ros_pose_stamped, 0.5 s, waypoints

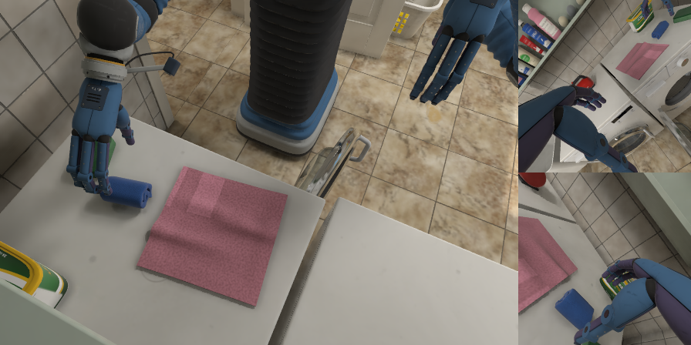R 974 -24 974, 25 -1 -97, 93 28 24, 106, tips 15 -19 142, 23 102 142, 6 102 142, -10 103 137. L 620 416 1087, 0 0 -100, -100 0 0, 116, tips 15 27 139, 23 -111 142, 6 -111 142, -11 -112 137. Camera 1137 324 1508, -42 -18 -89, -42 91 2
right_pose: {position: {x: 0.9744, y: -0.0243, z: 0.9739}, orientation: {x: 0.594, y: 0.794, z: 0.071, w: 0.105}}
right_gripper: {position: 0.1062}
right_thumb: {thumb_x: 0.0149, thumb_y: -0.0191, thumb_z: 0.1415}
right_index: {index_x: 0.0230, index_y: 0.1023, index_z: 0.1419}
right_middle: {middle_x: 0.0060, middle_y: 0.1019, middle_z: 0.1421}
right_ring: {ring_x: -0.0105, ring_y: 0.1032, ring_z: 0.1374}
left_pose: {position: {x: 0.6199, y: 0.4164, z: 1.0865}, orientation: {x: 0.707, y: -0.707, z: 0.000, w: 0.001}}
left_gripper: {position: 0.1162}
left_thumb: {thumb_x: 0.0151, thumb_y: 0.0268, thumb_z: 0.1388}
left_index: {index_x: 0.0231, index_y: -0.1109, index_z: 0.1422}
left_middle: {middle_x: 0.0060, middle_y: -0.1108, middle_z: 0.1421}
left_ring: {ring_x: -0.0106, ring_y: -0.1115, ring_z: 0.1375}

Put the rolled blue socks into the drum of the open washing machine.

right_pose: {position: {x: 0.9759, y: -0.0217, z: 0.9703}, orientation: {x: 0.594, y: 0.794, z: 0.075, w: 0.106}}
right_gripper: {position: 0.1060}
right_thumb: {thumb_x: 0.0149, thumb_y: -0.0192, thumb_z: 0.1415}
right_index: {index_x: 0.0229, index_y: 0.1023, index_z: 0.1418}
right_middle: {middle_x: 0.0060, middle_y: 0.1017, middle_z: 0.1421}
right_ring: {ring_x: -0.0105, ring_y: 0.1030, ring_z: 0.1374}
left_pose: {position: {x: 0.6196, y: 0.4172, z: 1.0867}, orientation: {x: 0.707, y: -0.707, z: 0.000, w: 0.001}}
